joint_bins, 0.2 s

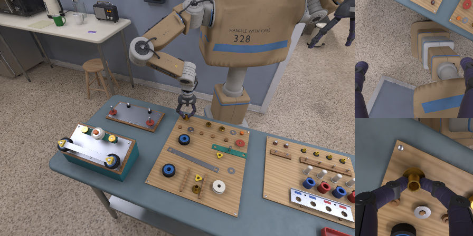R joints 67 56 -112 132 -65 -37 75, 185 -315 923, 0 0 -100, 9 100 0, 12, tips 0 -15 145, 0 14 146. L joints 148 27 -102 114 -84 53 -96, 282 201 1341, 0 0 -100, 0 -100 0, 126, tips 0 75 146, 0 -74 147. Torso joints 667. Base. Camera 915 -449 1653, -70 8 -71, 11 99 0

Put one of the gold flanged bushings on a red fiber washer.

140 135 131 143 114 137 140 0 128 128 128 128 128 128 128 128 128 128 128 128 128 255 128 128 128 128 128 128 128 128 128 128
